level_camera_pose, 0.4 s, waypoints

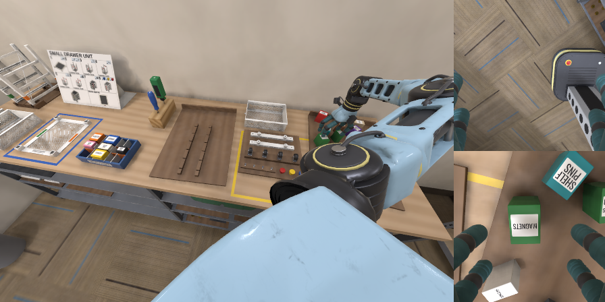R 488 507 500, 0 100 0, 100 0 8, 72, tips 19 -44 131, 19 44 131, -19 44 131, -19 -44 131. L -535 257 -113, 0 100 0, 75 0 66, 112, tips 19 66 131, 19 -66 131, -19 -66 131, -19 66 131. Base. Head -41 53. Camera 1399, 0 80 60, 100 0 0
R622627375500600500600500508072t500500500i500500500m500500500r500500500 L366564222500600500575500566112t500500500i500500500m500500500r500500500 B500500500 E500500

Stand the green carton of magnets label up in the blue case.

R621626376500600500600500507049t500512500i500488500m500488500r500512500 L367564222500600500575500566112 E501500
